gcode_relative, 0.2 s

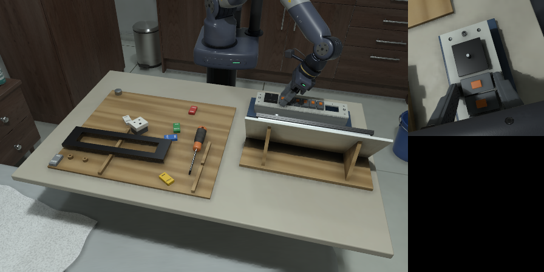R 475 274 67, -5 -45 -89, -99 11 0, 52. Base. Camera 1483 125 715, -76 -10 -64, -14 99 0

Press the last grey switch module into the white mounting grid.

G91 G1 X0.7 Y-1.3 Z25.6 A0.8 B0.5 C1.0 S52.8
